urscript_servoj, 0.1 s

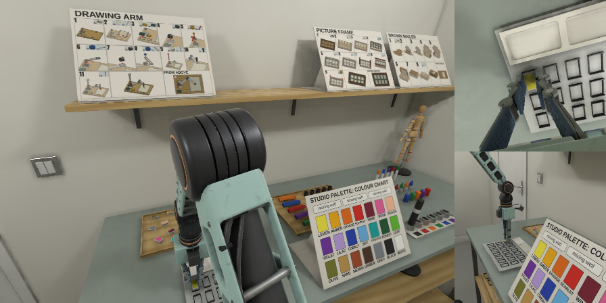R joints -16 26 -9 117 8 37 2, 452 64 36, 0 1 -100, 0 -100 -1, 18. Torso joints 344. Base. Camera 8 105 667, 87 -30 -39, -33 -95 0
servoj([-0.2874, 0.4625, -0.1657, 2.0450, 0.1324, 0.6398, 0.0302])
rq_move(222)
set_torso([0.344])
set_base([0.000, 0.000, 0.0000])

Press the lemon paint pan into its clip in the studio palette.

servoj([-0.2836, 0.4716, -0.1625, 2.0460, 0.1359, 0.6293, 0.0257])
rq_move(240)
